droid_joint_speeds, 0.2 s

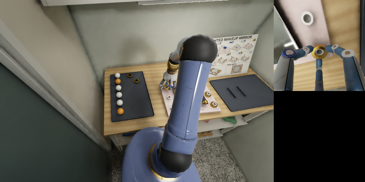R joints 18 34 0 102 0 44 -59, 506 -151 51, 0 0 -100, 76 65 0, 36, tips 0 -26 146, 23 13 146, -23 12 146. Torso joints 531. Base. Camera 13 140 706, 59 -9 -80, -15 -99 0

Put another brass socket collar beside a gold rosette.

[0.00, 0.08, 0.00, 0.02, 0.00, -0.10, 0.00, 0.85, 0.000, 0.000, 0.000, 0.000, 0.000, 0.000, 0.000, 0.000, 0.000, 0.000, 0.000, 0.000, 0.00]
